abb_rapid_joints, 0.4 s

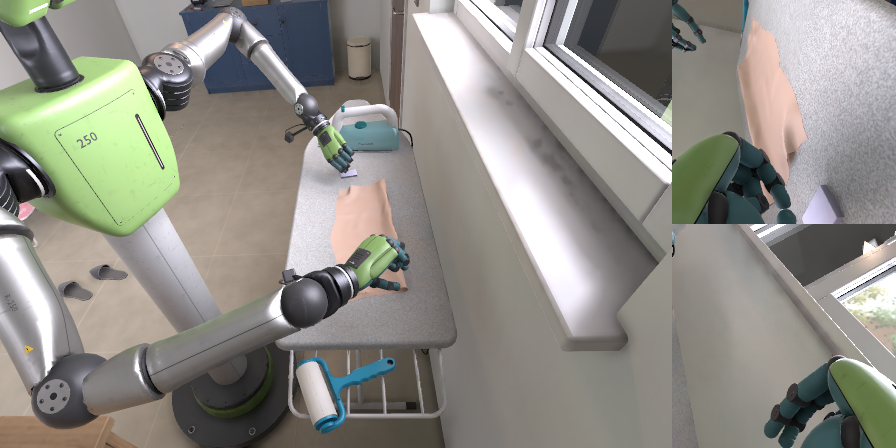R joints 57 26 -62 79 100 -24 -65, 675 38 1018, 54 46 -70, 9 80 59, 24, tips 11 9 125, 23 49 124, 6 49 123, -10 43 56, -22 42 51. L joints 56 102 -93 119 95 -4 -70, 407 447 912, 54 28 -80, -48 88 -1, 0, tips 18 -36 107, 19 -52 108, 6 -44 74, -10 -40 66, -21 -39 60. Camera 770 -387 1547, -33 64 -69, 92 38 -8
T_ROB_R: MoveAbsJ [57.5,25.6,-61.6,79.4,100.2,-23.7,-65.4], vmax, fine, tool0;
T_ROB_R: g_MoveTo 24.3;
T_ROB_R: Set_thumb [10.8,9.4,124.6];
T_ROB_R: Set_index [22.9,48.9,123.6];
T_ROB_R: Set_middle [5.9,48.5,123.0];
T_ROB_R: Set_ring [-10.1,43.3,56.0];
T_ROB_R: Set_little [-21.8,41.7,51.1];
T_ROB_L: MoveAbsJ [56.2,101.6,-93.4,119.2,95.1,-4.3,-70.5], vmax, fine, tool0;
T_ROB_L: g_MoveTo 0.0;
T_ROB_L: Set_thumb [18.0,-35.6,106.8];
T_ROB_L: Set_index [19.4,-52.1,108.3];
T_ROB_L: Set_middle [6.5,-43.7,73.7];
T_ROB_L: Set_ring [-9.8,-39.8,66.0];
T_ROB_L: Set_little [-21.0,-38.9,59.7];

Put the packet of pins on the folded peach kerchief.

T_ROB_R: g_MoveTo 24.7;
T_ROB_R: Set_thumb [10.7,9.3,124.5];
T_ROB_R: Set_index [22.1,49.7,123.5];
T_ROB_R: Set_middle [5.9,48.4,122.9];
T_ROB_R: Set_ring [-10.1,43.7,55.4];
T_ROB_R: Set_little [-21.4,41.7,51.1];
T_ROB_L: MoveAbsJ [57.9,101.3,-92.7,117.0,112.6,-10.5,-84.2], vmax, fine, tool0;
T_ROB_L: g_MoveTo 23.3;
T_ROB_L: Set_thumb [16.6,-18.1,106.5];
T_ROB_L: Set_index [16.5,-75.5,108.0];
T_ROB_L: Set_middle [6.4,-43.7,73.9];
T_ROB_L: Set_ring [-9.9,-39.8,66.1];
T_ROB_L: Set_little [-20.7,-38.9,59.8];
